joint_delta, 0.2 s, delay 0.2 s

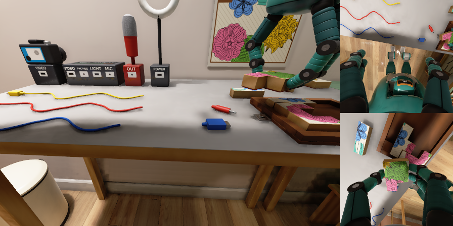R joints 100 79 -59 129 -83 92 51, 411 -205 862, 1 0 -100, -92 -39 -1, 46, tips 0 -32 145, 12 32 146, -12 32 146. L joints 129 52 -57 115 -64 105 8, 369 49 1021, 0 0 -100, 0 -100 0, 126, tips 0 75 145, 12 -74 147, -12 -74 147. Torso joints 357. Base. Camera 183 -6 908, 89 -6 -45, -7 -100 0

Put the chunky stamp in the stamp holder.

R471576511543515474624485t500513497i500490498m500489498 L499500499501499499500500 B500500500
